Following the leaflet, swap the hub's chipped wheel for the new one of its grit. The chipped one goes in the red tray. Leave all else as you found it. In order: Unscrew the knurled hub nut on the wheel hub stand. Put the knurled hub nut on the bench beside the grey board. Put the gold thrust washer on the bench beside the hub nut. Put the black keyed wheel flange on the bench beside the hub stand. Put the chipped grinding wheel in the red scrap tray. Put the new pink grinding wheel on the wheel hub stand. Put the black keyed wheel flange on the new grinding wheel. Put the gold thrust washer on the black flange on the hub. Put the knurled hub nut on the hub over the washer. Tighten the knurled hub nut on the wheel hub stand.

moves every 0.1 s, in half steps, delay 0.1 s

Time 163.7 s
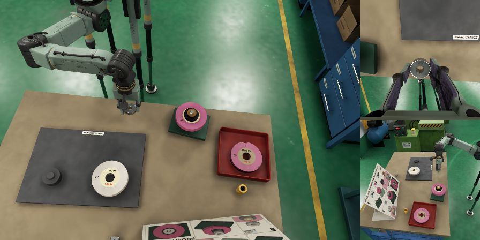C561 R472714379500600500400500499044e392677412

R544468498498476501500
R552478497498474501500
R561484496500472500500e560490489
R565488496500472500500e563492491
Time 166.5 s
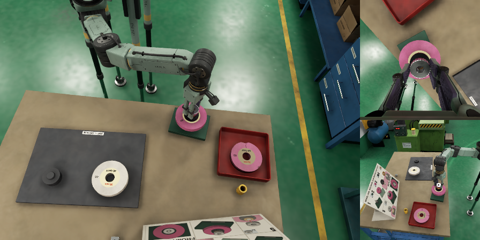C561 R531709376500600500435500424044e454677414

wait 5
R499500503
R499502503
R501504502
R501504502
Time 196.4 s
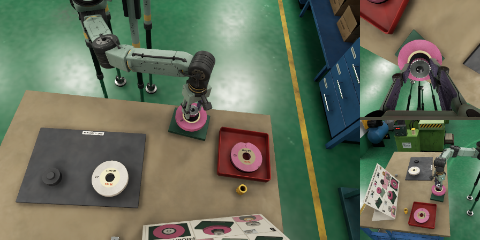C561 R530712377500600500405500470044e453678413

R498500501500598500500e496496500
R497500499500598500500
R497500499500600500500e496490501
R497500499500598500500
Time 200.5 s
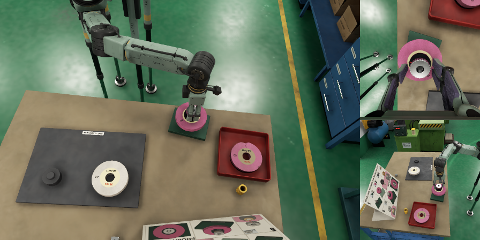C561 R530712377500600500509500400058e451669417

R500500500500410500500
R500500500500398500500
R500502500500396500500e500508496
R500502500500396500500
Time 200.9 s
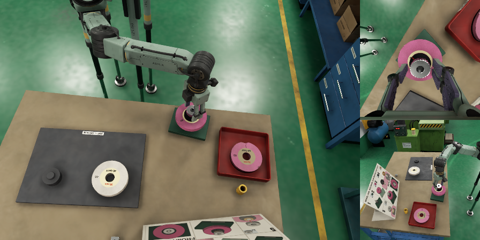C561 R530712377500600500566500425058e451671416

R501500502500394500500
R500500500500394500500e503508497
R500500500500394500500
R500498500500398500500
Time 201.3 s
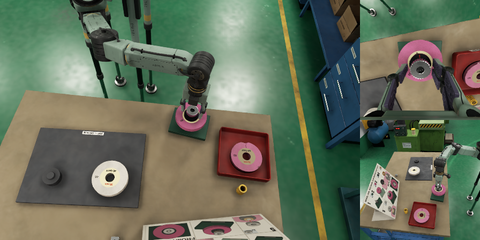C561 R530712377500600500600500491058e451672415

R500500500500396500500e501506497
R500500500498396501500
R500500500498396501500
R500502500500394500500e501506497
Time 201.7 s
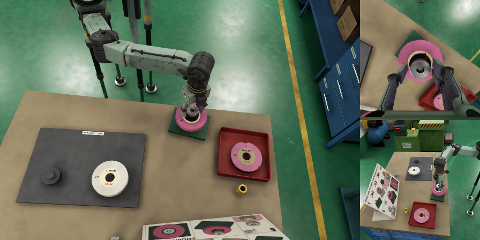C561 R530712377500600500578500563058e451674414

R500502500500396500500
R500500500500396500500
R500500500500396500500e503508497
R500500500500394500500
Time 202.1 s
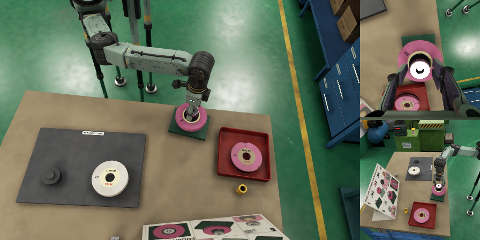C561 R530712377500600500514500599058e451676414

R500500500500396500500e502502499
R500500500500398500500
R502500499498394501500
R502500499500394500500e503504501
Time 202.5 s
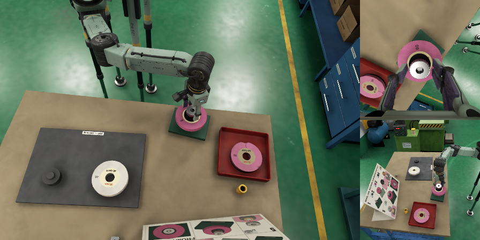C561 R530712377500600500443500582058e452677413

R500500500500394500500
R500500500500396500500
R500500500500396500500e500502500
R500500500500396500500
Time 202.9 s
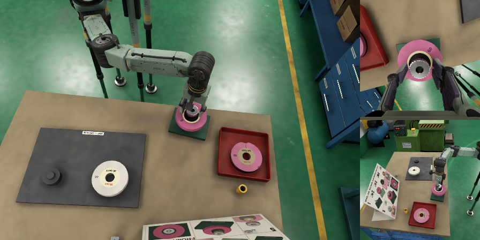C561 R530712377500600500402500519058e452678413

R500498500500396500500
R500500500500396500500
R500502500500398500500e499502498
R500500500500424500500
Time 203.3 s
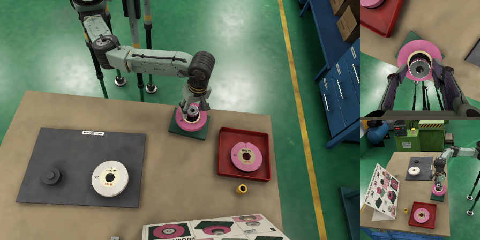C561 R530712377500600500415500447058e453679413

R500498500500448500500
R500500500500474500500
hold
hold
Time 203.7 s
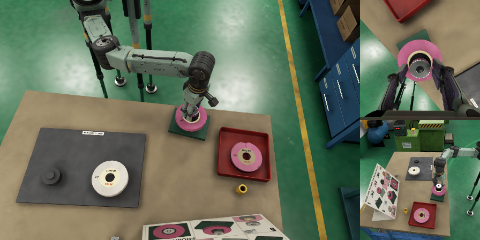C561 R530712377500600500437500422058e453679413

R500500500500500500460
R500500500500500500460
R500500500500500500460
R500500500500500500460
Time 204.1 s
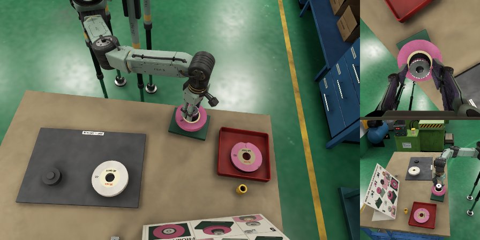C561 R530712377500600500437500422051e453679413

R500500500500500500460
R499500498500502500490
R499500498500502500490
R500500500500500500490
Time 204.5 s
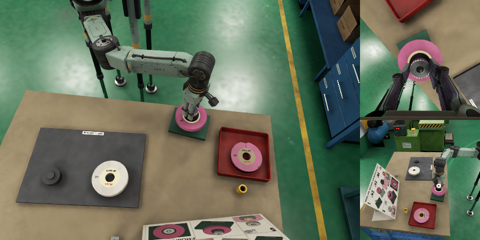C561 R530712377500600500437500423044e453679413

hold
hold
R499500498500516500500
R499500498500534500500
R499500498500560500500e497492503
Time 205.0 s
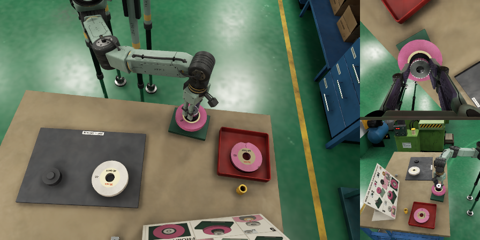C561 R530712377500600500428500430044e453679413

R499500498500582500500
R499500498500592500500
R499500498500598500500
R497500499500596500500e496496500
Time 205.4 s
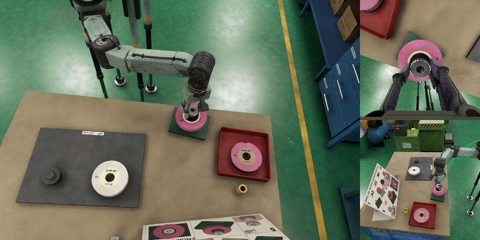C561 R531712377500600500401500486044e453678413

R497500499500596500500
R497500499500596500500e496492501
R498500501500598500500
R498500501500594500500
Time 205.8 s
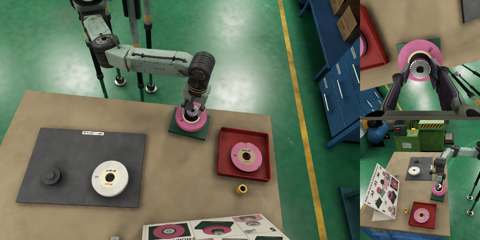C561 R531712377500600500415500552044e452677414

R497500499500596500500e498492501
R497500499500594500500
R497500499501596502500
R498500501501596502500e499494503
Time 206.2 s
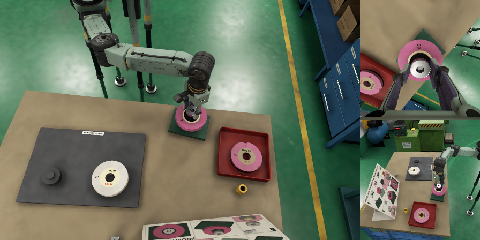C561 R531712377500600500467500594044e452676414

R498500501501596502500
R496500501500594500500
R496500501500592500500e498492501
R499500503501572502500
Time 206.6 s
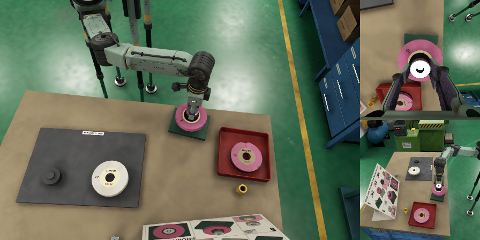C561 R530712376501600500534500594044e451675414

R499500503501552502500
R499500503501536502500
R499500503500532500500
R499500503500530500500
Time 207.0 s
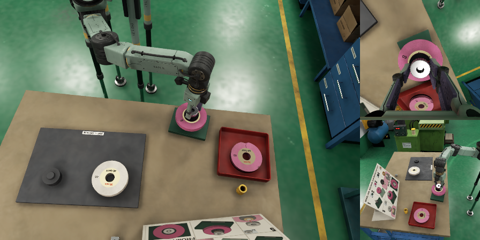C561 R530712376500600500561500579044e451675414

R499500503501530502500
R499500503501528502500e501492504
R499500503500528500500
R499500503500530500500
